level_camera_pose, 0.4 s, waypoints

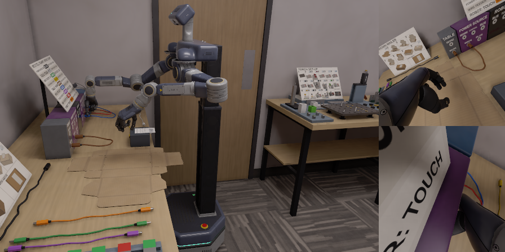R -689 609 1834, -12 90 -43, -8 42 90, 5, tips 8 36 123, 24 54 124, 7 57 124, -10 43 56, -22 42 51. L -293 493 1283, -6 98 20, 96 0 27, 28, tips 15 -25 124, 24 -68 125, 6 -69 125, -10 -40 66, -21 -39 60. Base. Camera 667, 1 35 94, 100 -2 0
R328652709488590457492542590005t500500500i500500500m500500500r500500500l500500500 L427623571494598520596500527028t500500500i500500500m500500500r500500500l500500500 B500500500

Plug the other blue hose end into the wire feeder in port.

R328652708487589457491542590000t510530486i497488495m499487494l501499501 L426624571495598520596500527028i500501500m500501500l500500499 B500500501
